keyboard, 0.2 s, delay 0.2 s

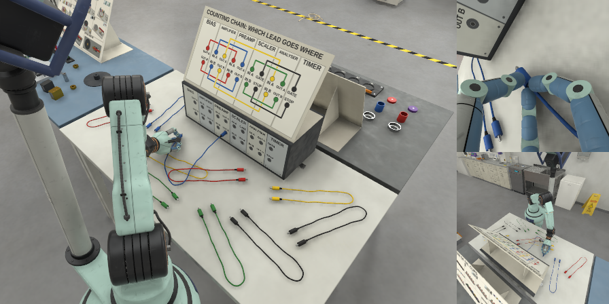R -217 910 944, 42 54 73, -27 84 -47, 8, tips 0 -19 146, 8 -1 142, -9 -1 143. Base. Camera 925, 0 72 69, 100 0 0

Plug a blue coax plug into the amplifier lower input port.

> d7 r25 w4 k3 e1 j1 x1
